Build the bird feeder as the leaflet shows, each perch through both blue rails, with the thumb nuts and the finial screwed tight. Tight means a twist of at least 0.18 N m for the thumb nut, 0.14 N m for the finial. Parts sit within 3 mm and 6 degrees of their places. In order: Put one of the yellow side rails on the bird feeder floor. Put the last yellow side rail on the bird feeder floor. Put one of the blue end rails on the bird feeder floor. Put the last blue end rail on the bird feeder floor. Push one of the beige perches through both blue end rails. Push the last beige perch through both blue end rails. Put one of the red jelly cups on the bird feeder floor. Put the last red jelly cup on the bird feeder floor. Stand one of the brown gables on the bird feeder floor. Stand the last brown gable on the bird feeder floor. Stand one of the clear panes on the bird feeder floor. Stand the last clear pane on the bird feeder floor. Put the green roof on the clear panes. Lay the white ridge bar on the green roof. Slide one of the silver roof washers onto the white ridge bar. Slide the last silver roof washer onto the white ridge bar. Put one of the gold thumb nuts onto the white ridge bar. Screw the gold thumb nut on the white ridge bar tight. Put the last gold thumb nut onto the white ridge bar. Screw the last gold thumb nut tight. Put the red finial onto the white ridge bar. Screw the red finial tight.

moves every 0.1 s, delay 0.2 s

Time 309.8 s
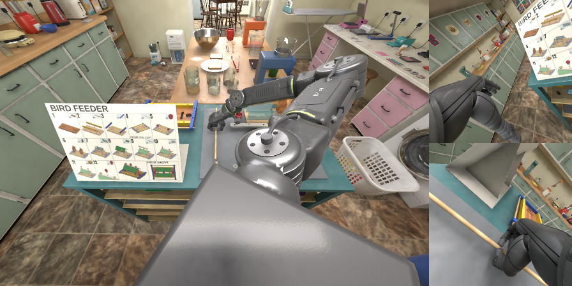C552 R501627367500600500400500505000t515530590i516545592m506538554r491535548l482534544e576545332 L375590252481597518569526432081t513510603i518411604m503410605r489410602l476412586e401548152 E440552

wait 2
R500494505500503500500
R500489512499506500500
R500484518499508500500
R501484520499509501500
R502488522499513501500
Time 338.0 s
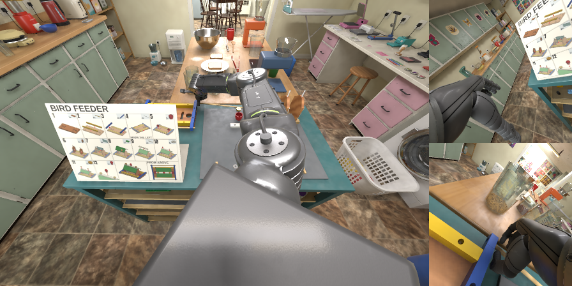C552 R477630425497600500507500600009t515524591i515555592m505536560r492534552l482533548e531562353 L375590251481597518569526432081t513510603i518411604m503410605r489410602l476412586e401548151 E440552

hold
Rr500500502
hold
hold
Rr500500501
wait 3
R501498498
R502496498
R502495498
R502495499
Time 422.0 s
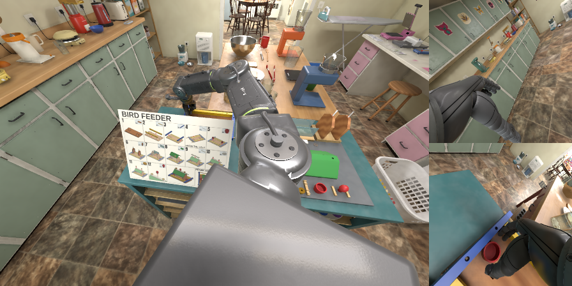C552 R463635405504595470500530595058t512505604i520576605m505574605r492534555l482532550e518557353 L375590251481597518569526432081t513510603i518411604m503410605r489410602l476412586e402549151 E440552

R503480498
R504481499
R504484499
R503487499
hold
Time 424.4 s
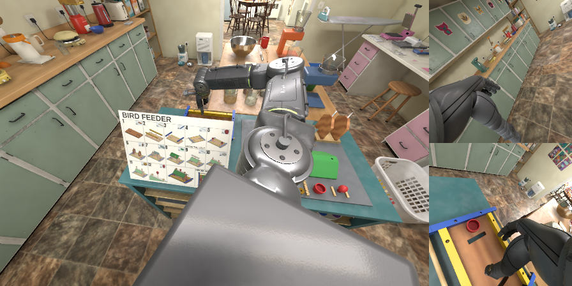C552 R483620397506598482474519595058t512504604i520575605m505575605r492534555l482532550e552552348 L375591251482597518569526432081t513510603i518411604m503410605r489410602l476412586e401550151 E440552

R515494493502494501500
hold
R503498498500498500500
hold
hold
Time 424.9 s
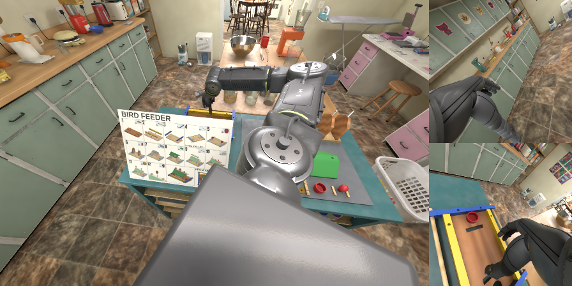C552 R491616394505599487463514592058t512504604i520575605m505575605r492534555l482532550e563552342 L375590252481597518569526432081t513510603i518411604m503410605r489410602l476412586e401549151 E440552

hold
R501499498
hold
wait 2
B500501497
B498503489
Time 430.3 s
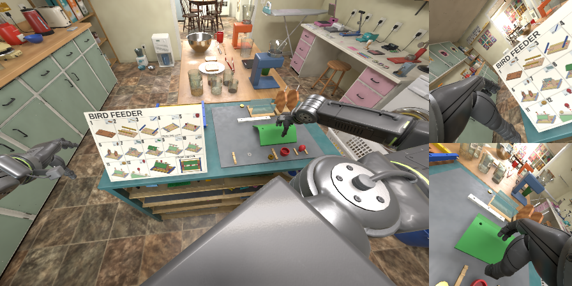C552 R576618360500600493506507600058t512504604i520575605m505575605r492534555l482532550e615552280 L396590302491597524533526409081t513510603i518411604m503410605r489410602l476412586e377550201 E465552

R510510481502500500500
R507513485502500500500
R506514487502500500500
R507514487502500500500
R507513487502500500500
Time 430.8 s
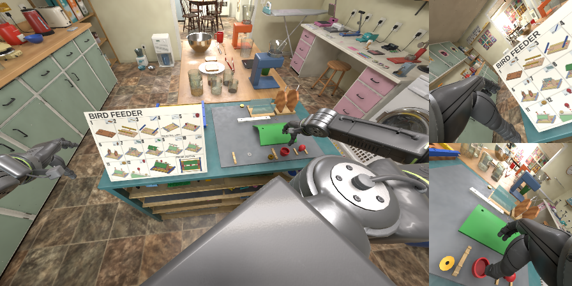C552 R581622351500600497506503600058t512504604i520575605m505575605r492534555l482532550e617553268 L396590303491597524533526409081t513510603i518411604m503410605r489410602l476412586e377550201 E465552

R506510488502500500500
R504507491502500500500
R502504494
hold
hold
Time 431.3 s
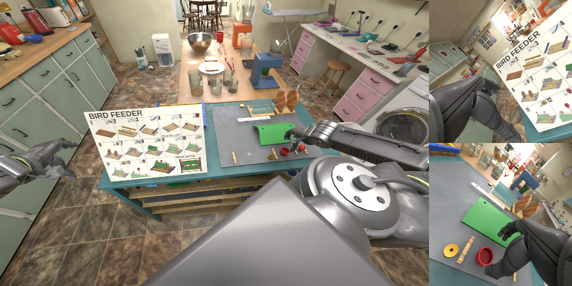C552 R584627346500600500506500600058t512504604i520575605m505575605r492534555l482532550e617554262 L396590303491597524533526409081t513510603i518411604m503410605r489410602l476412586e377550201 E465552

hold
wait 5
R500502500t500501500i500499500m500499500
R500505500
R500509500
R500511500
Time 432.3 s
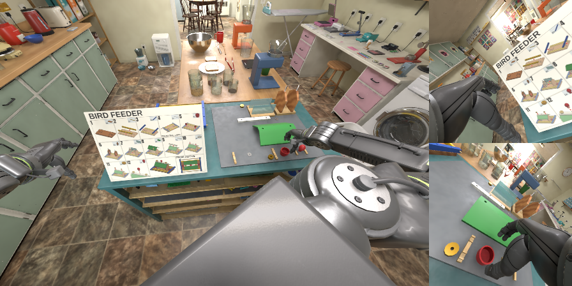C552 R584628346500600500506500600057t512504604i520574605m505574605r492534555l482532550e617554262 L396590303491597524533526409081t513510603i518411604m503410605r489410602l476412586e377550201 E465552

R500512500
R500513500
R500513500
R500513499
R501513499
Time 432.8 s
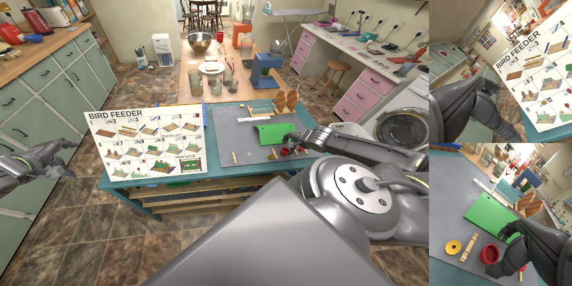C552 R584633347500600500506500600056t512505604i520574605m505574605r492534555l482532550e617557264 L396590303491597524533526409081t513510603i518411604m503410605r489410602l476412586e377550201 E465552

R501513499
R501511499
R501508499
hold
R500501499
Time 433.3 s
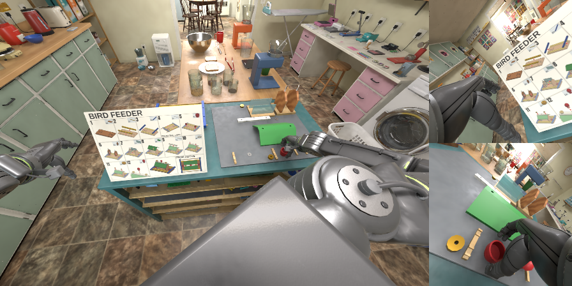C552 R584639347500600500506500600056t512505604i520574605m505574605r492534555l482532550e617560265 L396590303491597524533526409081t513510603i518411604m503410605r489410602l476412586e377550201 E465552

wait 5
R500499498t500506500i500495500m500495500
R500499497
Ri500495500m500495500
Rt500505500i500495500m500495500
R500499498t500504500i500495500m500495500
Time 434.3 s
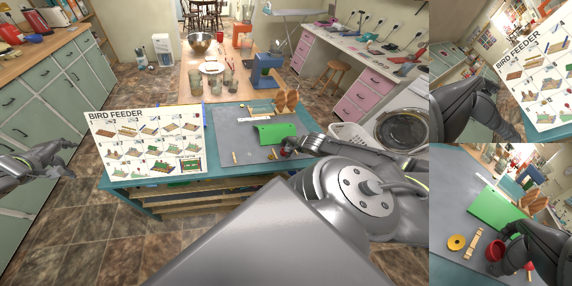C552 R584640347500600500506500600049t512509604i520570605m505570605r492534555l482532550e617560265 L396590303491597524533526409081t513510603i518411604m503410605r489410602l476412586e377550201 E465552

Rt500504500i500495500m500495500
Rt500504500i500495500m500495500
Rt500504500i500495500m500495500
Rt500504500i500495500m500495500
Rt500499500i500495500m500501500
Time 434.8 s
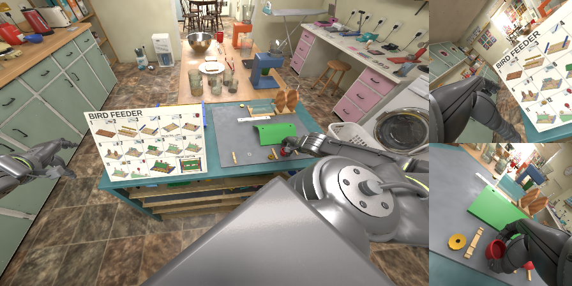C552 R584639346500600500506500600037t512514604i520563605m505564605r492534555l482532550e617560265 L396590303491597524533526409081t513510603i518411604m503410605r489410602l476412586e377550201 E465552

Rt500506499i499498499m500498499
Rt501514498i499496499m500495498r500500498l501501498
Rt502518497i499495499m500493498
Rt501513498m500494499r500500497
Ri499493499m500493499l500500498
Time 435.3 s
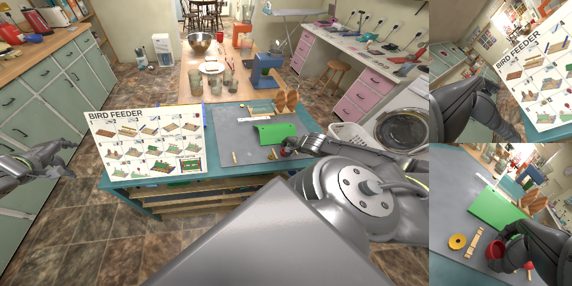C552 R584639346500600500506500600034t512515604i520560605m505562605r492534555l482532550e617560265 L396590303491597524533526409081t513510603i518411604m503410605r489410602l476412586e377550201 E465552

Rt500512497m500492498r500500498l500500498
Rt500513498r500500498
Rt500514497r500500498l500500498
Rr500500498
Rt501515497i499493498r500500498l500500498
R501497499r500500498
R501495499t501516497r500501498l500501498
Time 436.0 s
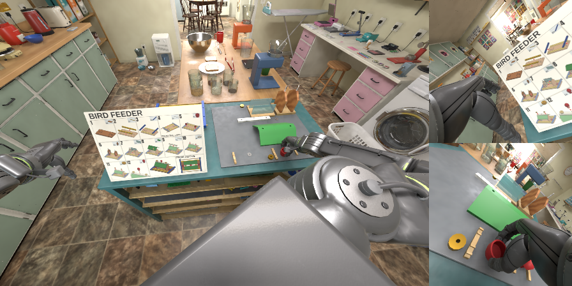C552 R584639346500600500506500600032t512516604i520560605m505561605r492534550l482533545e617560265 L396590303491597524533526409081t513510603i518411604m503410605r489410602l476412586e377550201 E465552

R501492498e500499496
R500491498m500492498
R500486498t501517496i499492498r500501499l500501499
R500482498
R499478499m499491497
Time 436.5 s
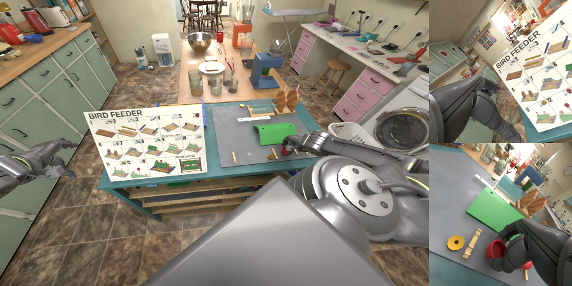C552 R584637346500600500506500600032t512516604i520560605m506561605r492535548l482534543e617560264 L396590303491597524533526409081t513510603i518411604m503410605r489410602l476412586e377549201 E465552

R499477499t501518496r500501499
R499477499
R500478500500501500500
R502481507500504500500
R504484514500507500500
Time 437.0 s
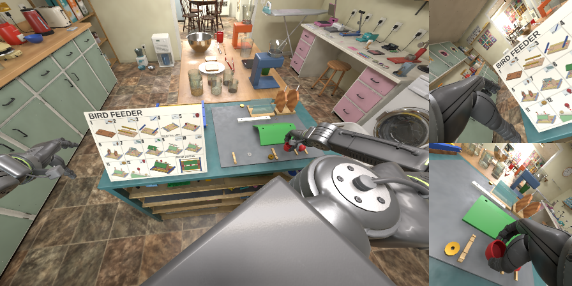C552 R584627346500600500506500600032t512516604i520560605m505561605r492536547l482535542e617555262 L396590303491597524533526409081t513510603i518411604m503410605r489410602l476412586e377550201 E465552

R506487518500510500500e500505512
R507488519500511500500
R506489518500511500500
R506489518500511500500
R506489519501511499500
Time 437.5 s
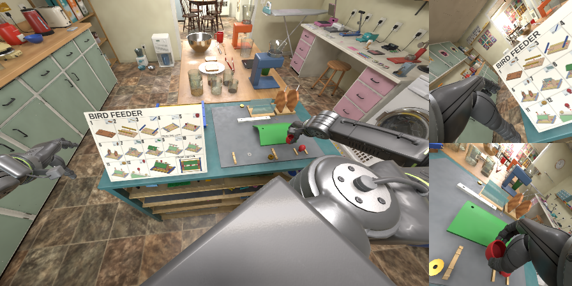C552 R586621353500600500518500598032t512516604i520560605m505561605r492536547l482535542e617554266 L396590303491597524533526409081t513510603i518411604m503410605r489410602l476412586e377550201 E465552

R507489520501511499500
R506491517501509500500
R505493512500506500500
R503496506500504500500
hold
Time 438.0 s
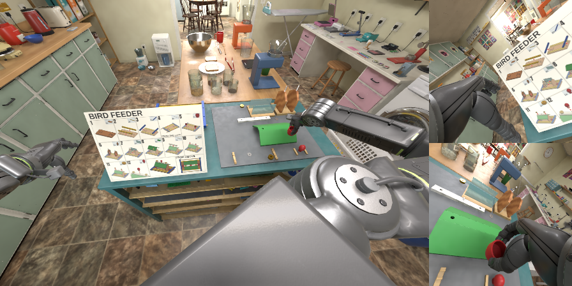C552 R589617361500600500533500594032t512516604i520560605m505561605r492536547l482535542e616555273 L396590302491597524533526409081t513510603i518411604m503410605r489410602l476412586e377550201 E465552

hold
hold
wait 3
B500498503
B499493512
Rt500518496 B498487526
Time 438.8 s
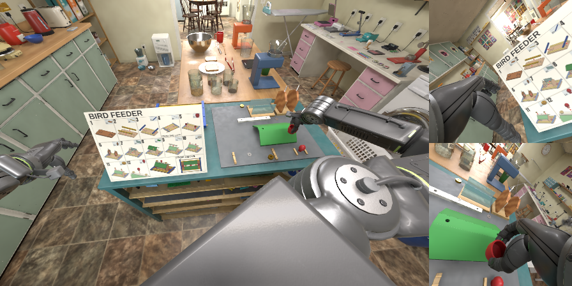C552 R589617363500600500536500593032t512516604i520560605m505561605r492536547l482535542e616555275 L396590302491597524533526409081t513510603i518411604m503410605r489410602l476412586e377550201 E465552

B497480540
B496473552
B496468562
B496464569
B496462573
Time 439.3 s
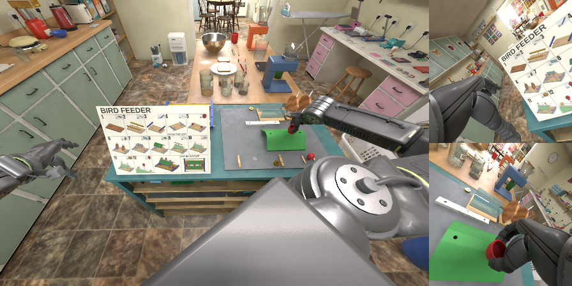C552 R589616363500600500536500593032t512516604i520560605m505561605r492536547l482535542e617555276 L396590303491597524533526409081t513510603i518411604m503410605r489410602l476412586e378550201 E465552

B496461575
B496461574
B496463570
B497467564
B497472555
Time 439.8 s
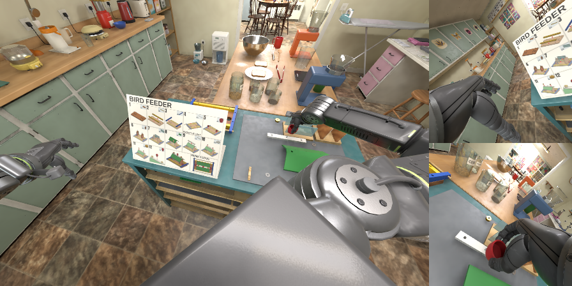C552 R589617363500600500536500593032t512516604i520560605m505561605r492536547l482535542e616555276 L396590303491597524533526409081t513510603i518411604m503410605r489410602l476412586e377550201 E465552

B497478543
B498484530
B499491517
hold
hold
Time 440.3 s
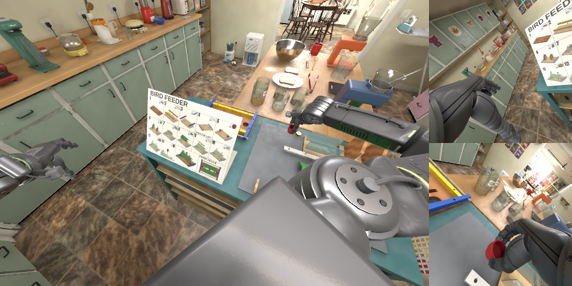C552 R588617362500600500536500593032t512516604i520560605m505561605r492536547l482535542e616555275 L395590302491597524533526409081t513510603i518411604m503410605r489410602l476412586e377550200 E465552

hold
hold
hold
R497501502
R491501505
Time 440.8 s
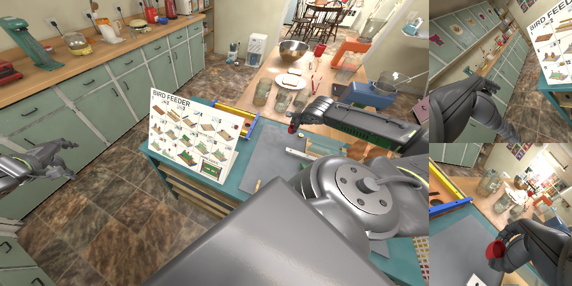C552 R589617363500600500536500593032t512516604i520560605m505561605r492536547l482535542e617555275 L396590303491597524533526409081t513510603i518411604m503410605r489410602l476412586e378550201 E465552

R483502511
R477504515500499500500
R474504518
R472504519500499500500
R472504520
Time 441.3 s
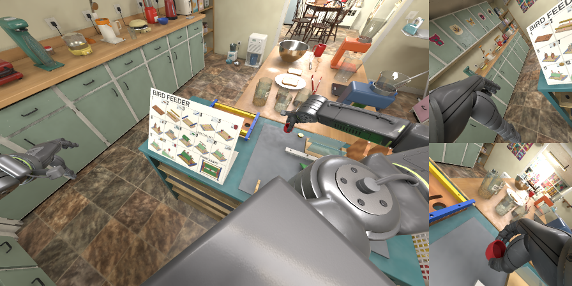C552 R584618366500600500535500594032t512516604i520560605m505561605r492536547l482535542e615555281 L396590303491597524533526409081t513510603i518411604m503410605r489410602l476412586e377550201 E465552

R472504519500499499500
R473504520
R472503520
R472503520500499500500
R472503520
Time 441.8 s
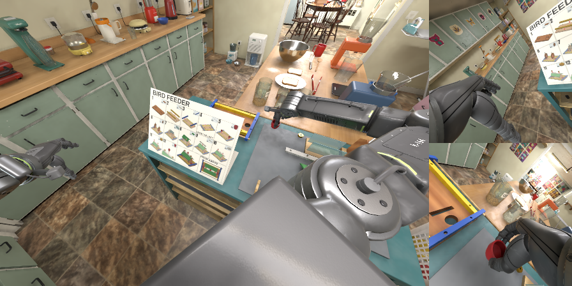C552 R572620375501600499534500594032t512516604i520560605m505561605r492536547l482535542e610554296 L396590302491597524533526409081t513510603i518411604m503410605r489410602l476412586e377550201 E465552

R472503520
R472502520501499500500
R471502519
R472503518
R478505514500499500500
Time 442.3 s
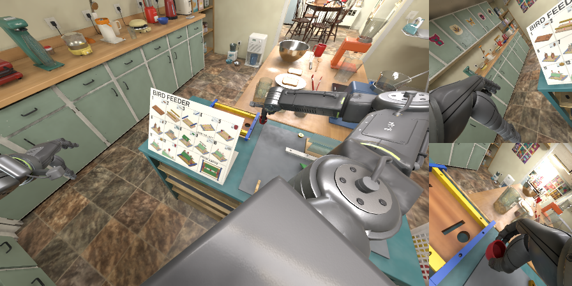C552 R559622385501600499533501594032t512516604i520560605m505561605r492536547l482535542e601553310 L396590302491597524533526409081t513510603i518411604m503410605r489410602l476412586e378550200 E465552

R486508509
R491510506
R493511504
R493511504
R493511504e488499511
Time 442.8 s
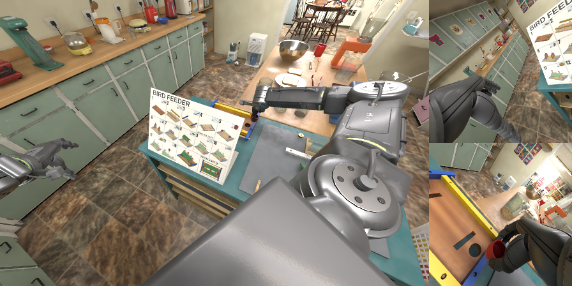C552 R551625391501600499532501595032t512516604i520560605m505561605r492536547l482535542e594553319 L396590302491597524533526409081t513510603i518411604m503410605r489410602l476412586e378550200 E465552

R492510505
R493509505
R494508503
R496506501
R498503500
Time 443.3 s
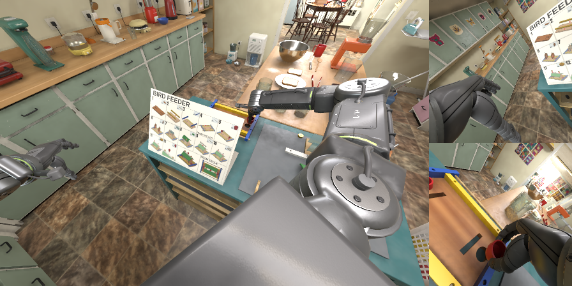C552 R547631393501600499532501595032t512516604i520560605m505561605r492536547l482535542e589553323 L396591302491597524533526409081t513510603i518411604m503410605r489410602l476412586e378550200 E465552

hold
hold
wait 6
R499500499
R499502499
R499504498
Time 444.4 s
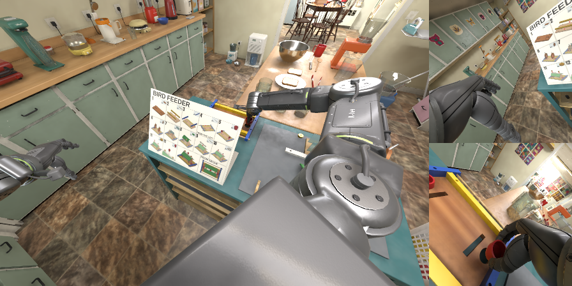C552 R546633394501600499532501595032t512516604i520560605m505561605r492536547l482535542e587554324 L396591302491597524533526409081t513510603i518411604m503410605r489410602l476412586e378550200 E465552

R500505498
R500506498
R500506499
R500506499
R500505499
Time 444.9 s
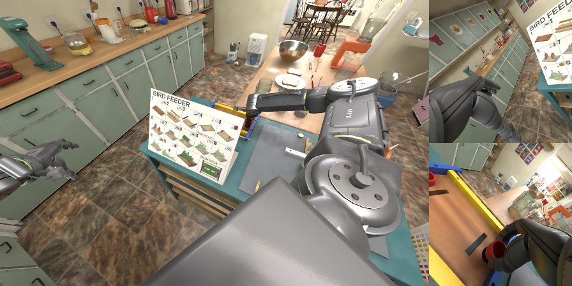C552 R546635394501600499532501595032t512516604i520560605m505561605r492536547l482535542e586554325 L396591302491597524533526409081t513510603i518411604m503410605r489410602l476412586e378550200 E465552

R500504499
R500503499
hold
hold
hold
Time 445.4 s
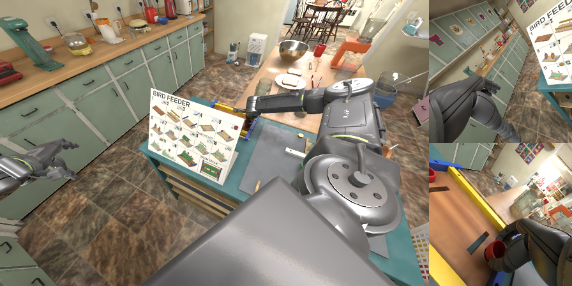C552 R546638394501600499532501595032t512516604i520559605m505561605r492536547l482535542e585555325 L396591302491597524533526409081t513510603i518411604m503410605r489410602l476412586e378550200 E465552

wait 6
R500499498
hold
hold
hold
R500500498
hold
R500501498
Rt502518496i500493499m501490497
R499501499
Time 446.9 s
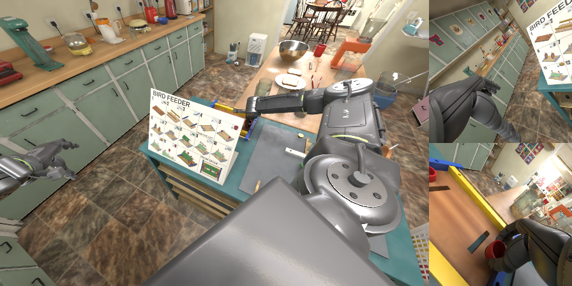C552 R546638394501600499532500595032t512516604i520559605m505561605r492536547l482535542e585555325 L396591302491597524533526409081t513510603i518411604m503410605r489410602l476412586e378550200 E465552

hold
R499501498
hold
hold
hold
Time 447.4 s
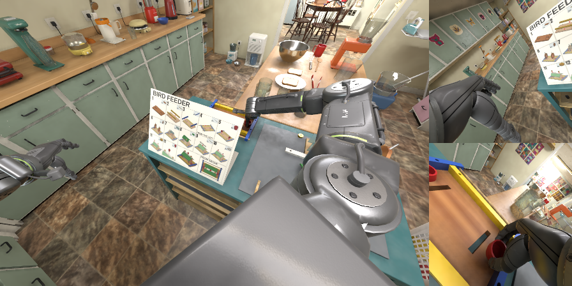C552 R546639394501600499532500595031t512517604i521560605m506562605r492536547l482535542e585556326 L396591302491597524533526409081t513510603i518411604m503410605r489410602l476412586e378550200 E465552

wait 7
R500500499
hold
R499501499
hold
R500501499
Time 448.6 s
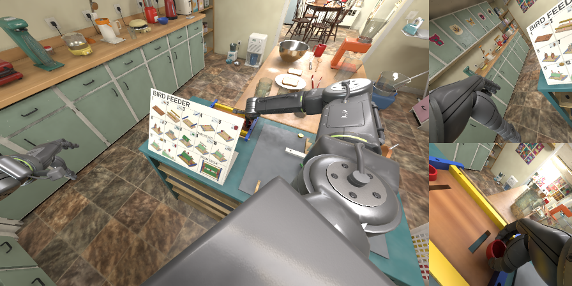C552 R546639394501600499532500595031t512516604i521560605m506562605r492536547l482535542e585556326 L396591302491597524533526409081t513510603i518411604m503410605r489410602l476412586e378550200 E465552

R500501498
R501502498t503518496i498493499m499490497
R501502498
R501502498
R500501498
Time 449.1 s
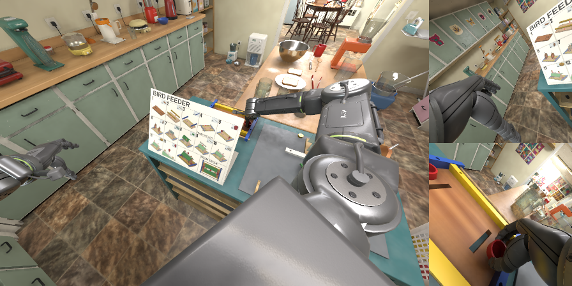C552 R546640394501600499532500595031t512517604i521560605m506562605r492536547l482535542e584556326 L396591302491597524533526409081t513510603i518411604m503410605r489410602l476412586e378550200 E465552

R500501499
R500501499
R499501500
Rt500517496i499492498
hold
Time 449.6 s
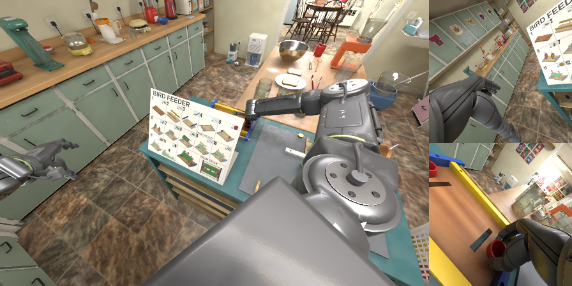C552 R546641394501600499532501595031t514517604i520560606m505561605r492536547l482535542e584556326 L396591302491597524533526409081t513510603i518411604m503410605r489410602l476412586e378550200 E465552

hold
hold
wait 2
Rt499517496
hold
hold
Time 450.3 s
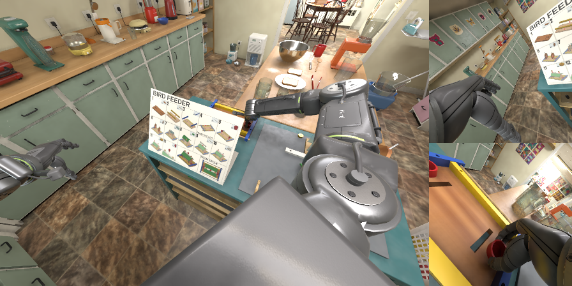C552 R546641394501600499532500595031t513517604i520560605m505561605r492536547l482535542e584557327 L396591302491597524533526409081t513510603i518411604m503410605r489410602l476412586e378550200 E465552

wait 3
R500500498
hold
R500501498
hold
hold
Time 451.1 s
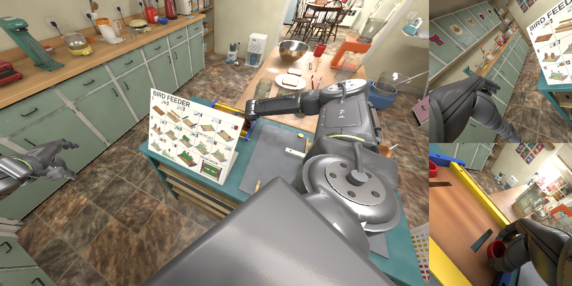C552 R546642394501600499532500595031t512517604i520560605m505562605r492536547l482535542e584557326 L396591302491597524533526409081t513510603i518411604m503410605r489410602l476412586e378550200 E465552

hold
Rt500509498i500496499m500495498
Rt500501500i500499500m500499500
R500500498t500499500i500501500m500501500
Rt500498500i500502500m500501500
Rt500498500i500502500m500502500
Rt500497500i500503500m500502500
Rt500492500i500509500m500509500r500499503l500499503
Rt500492500i500510500m500509500
Rm500506500r500498506l500498505
Rl500499503
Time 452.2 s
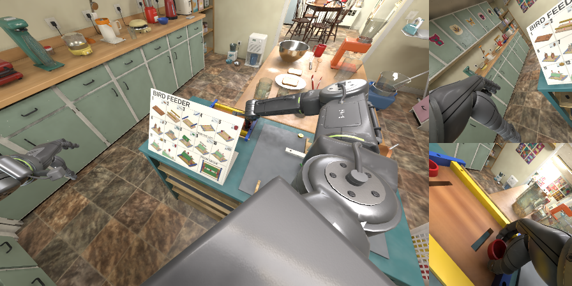C552 R546642394501600499532501595045t512510604i520567605m505569605r492535548l482534544e584557326 L396591302491597524533526409081t513510603i518411604m503410605r489410602l476412586e378550200 E465552

Rr500500503
Rr500500503l501500503
hold
hold
Rl500500501
hold
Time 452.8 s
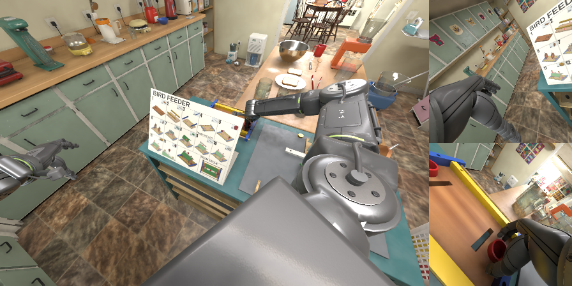C552 R546642394501600499532501595054t512506604i520573605m505573605r492534555l482533550e584557326 L396591302491597524533526409081t513510603i518411604m503410605r489410602l476412586e378550200 E465552

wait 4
R501498499
R501497499
R501496499
R501495498
R501494498
R500493498
R500492499
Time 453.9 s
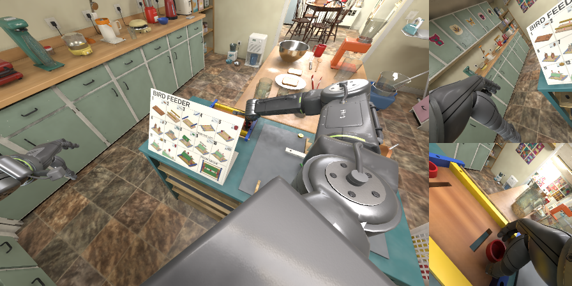C552 R546641393501600499532500595054t512506604i520573605m505573605r492534555l482533550e584556326 L396591302491597524533526409081t513510603i518411604m503410605r489410602l476412586e378550200 E465552

R500492500
R500489500t501505500i500494500m500495500
R499483499i500490500
R499478498t500505500i500495500m500495500
R500476499t500505500i500495500m500495500
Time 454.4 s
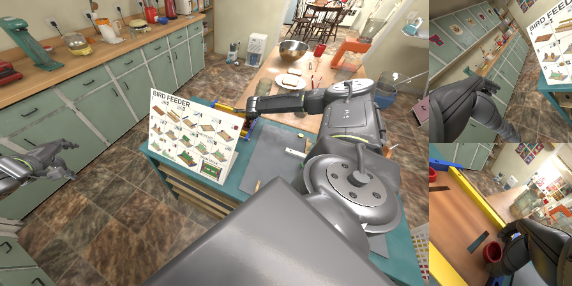C552 R546637394501600499532501595050t512508604i520570605m505570605r492534555l482533550e586555325 L396591302491597524533526409081t513510603i518411604m503410605r489410602l476412586e378550200 E465552

R500476499t500504500m500495500
R499476498t500504500
R500478498t500502500m500499500
R500482498t500508499i499495499m500497499r500500499l500500499
R501487499t500501500i500499500m500499500r500500501l500499500
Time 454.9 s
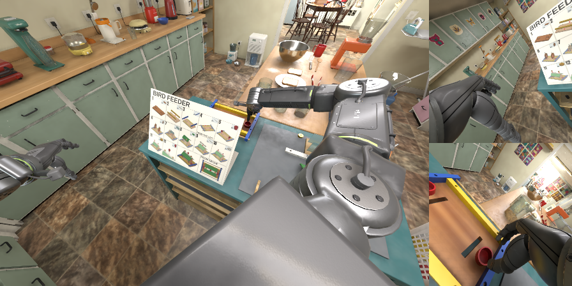C552 R546627393501600499532500595037t513514604i520563605m505563605r492534555l482533550e589553323 L396591302491597524533526409081t513510603i518411604m503410605r489410602l476412586e378550200 E465552

Rt500507499i499497499m500496499r500500499l500500499
Rt500498500i500502500m501501500r500500501l500500501
hold
Rm500502501
hold
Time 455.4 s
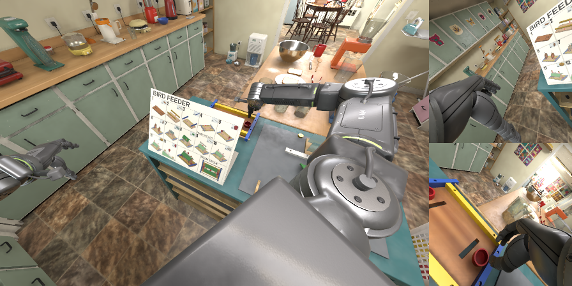C552 R546623393501600499532501595030t513519604i520561605m505561605r492534555l482533550e590553322 L396591302491597524533526409081t513510603i518411604m503410605r489410602l476412586e378550200 E465552

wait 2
R505497496500502500500
R512495493500504500500
R522492488500506500500
R530490485501507500500
R536489483500509500500
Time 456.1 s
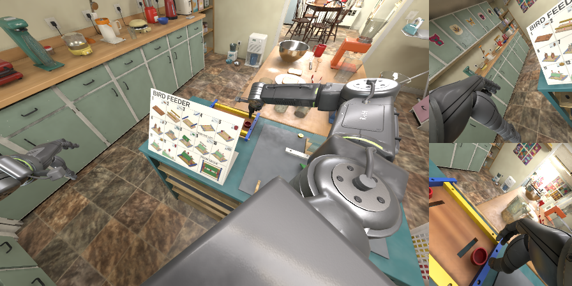C552 R548623393501600499534501594034t513516604i520562605m505563605r492534556l482533551e592553321 L396591302491597524533526409081t513510603i518411604m503410605r489410602l476412586e378550200 E465552

R538489482500509500500
R539489481500509500500e522505473
R538488481500509500500
R538489481500510500500
R537489481500510500500e516506472
